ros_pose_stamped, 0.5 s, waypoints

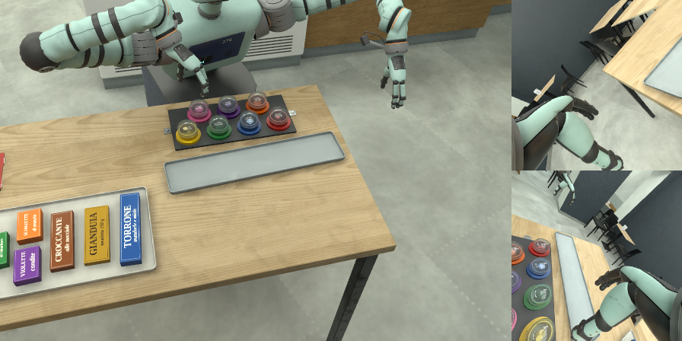R 408 -174 1011, 1 0 -100, 91 41 1, 71, tips 12 -2 105, 18 81 106, 4 81 105. L 597 338 931, 0 0 -100, -97 26 0, 72, tips 13 3 104, 17 -81 106, 4 -81 106. Base. Camera 1335 -523 1822, -56 33 -76, 48 88 3
right_pose: {position: {x: 0.4082, y: -0.1738, z: 1.0112}, orientation: {x: 0.543, y: 0.840, z: 0.003, w: 0.003}}
right_gripper: {position: 0.0712}
right_thumb: {thumb_x: 0.0124, thumb_y: -0.0025, thumb_z: 0.1048}
right_index: {index_x: 0.0176, index_y: 0.0813, index_z: 0.1056}
right_middle: {middle_x: 0.0038, middle_y: 0.0813, middle_z: 0.1055}
left_pose: {position: {x: 0.5972, y: 0.3381, z: 0.9305}, orientation: {x: 0.609, y: -0.793, z: 0.001, w: 0.000}}
left_gripper: {position: 0.0722}
left_thumb: {thumb_x: 0.0131, thumb_y: 0.0035, thumb_z: 0.1043}
left_index: {index_x: 0.0174, index_y: -0.0813, index_z: 0.1055}
left_middle: {middle_x: 0.0037, middle_y: -0.0813, middle_z: 0.1057}
base: {forward: 0.0000, left: 0.0000, turn_left: 0.000}

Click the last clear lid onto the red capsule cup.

right_pose: {position: {x: 0.4044, y: -0.1809, z: 1.0112}, orientation: {x: 0.543, y: 0.840, z: -0.001, w: 0.001}}
right_thumb: {thumb_x: 0.0124, thumb_y: -0.0022, thumb_z: 0.1049}
right_index: {index_x: 0.0176, index_y: 0.0806, index_z: 0.1056}
right_middle: {middle_x: 0.0029, middle_y: 0.0806, middle_z: 0.1054}
left_pose: {position: {x: 0.5975, y: 0.3385, z: 0.9302}, orientation: {x: 0.605, y: -0.796, z: 0.000, w: 0.001}}
left_gripper: {position: 0.0723}
left_thumb: {thumb_x: 0.0132, thumb_y: 0.0034, thumb_z: 0.1043}
left_index: {index_x: 0.0174, index_y: -0.0816, index_z: 0.1055}
left_middle: {middle_x: 0.0037, middle_y: -0.0815, middle_z: 0.1057}
base: {forward: 0.0001, left: -0.0001, turn_left: 0.001}
